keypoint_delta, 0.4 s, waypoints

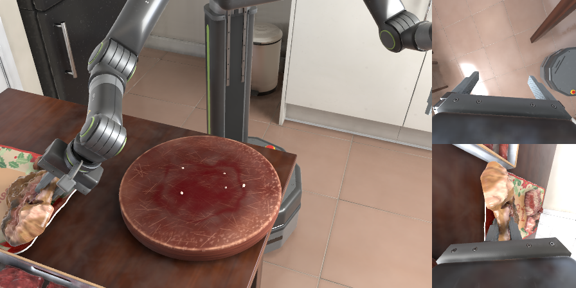R -350 668 671, -69 73 6, -72 -69 6, 20. L 571 644 889, -15 95 -27, -70 10 71, 110. Camera 754, 0 63 78, 100 0 0

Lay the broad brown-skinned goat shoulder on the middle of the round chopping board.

R497469500484485501513512498 L500501501
